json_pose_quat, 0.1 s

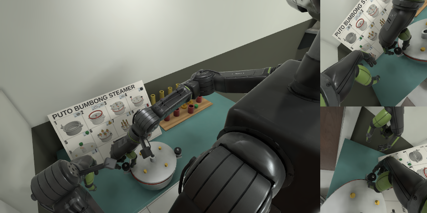R 371 254 927, 0 1 -100, 50 86 1, 19, tips 17 24 124, 15 71 125, 6 45 79, -10 41 72, -21 39 64. L 370 367 971, 0 0 -100, -93 36 0, 36, tips 15 -21 124, 24 -72 125, 7 -72 125, -10 -40 66, -21 -39 60. Base. Camera 11 356 1470, 61 -49 -62, -66 -75 -6
{"right": {"position": [0.371, 0.254, 0.927], "rotation": [0.000, -0.260, -0.966, -0.003], "gripper": 0.019, "thumb": [0.017, 0.024, 0.124], "index": [0.015, 0.071, 0.125], "middle": [0.006, 0.045, 0.079], "ring": [-0.010, 0.041, 0.072], "little": [-0.021, 0.039, 0.064]}, "left": {"position": [0.370, 0.367, 0.971], "rotation": [0.002, 0.566, -0.824, 0.001], "gripper": 0.036, "thumb": [0.015, -0.021, 0.124], "index": [0.024, -0.072, 0.125], "middle": [0.007, -0.072, 0.125], "ring": [-0.010, -0.040, 0.066], "little": [-0.021, -0.039, 0.060]}, "base": [0.000, 0.000, 0.000]}

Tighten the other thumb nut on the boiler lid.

{"right": {"gripper": 0.017, "thumb": [0.002, 0.027, 0.124], "index": [0.029, 0.069, 0.125], "ring": [-0.010, 0.041, 0.071], "little": [-0.021, 0.039, 0.063]}}
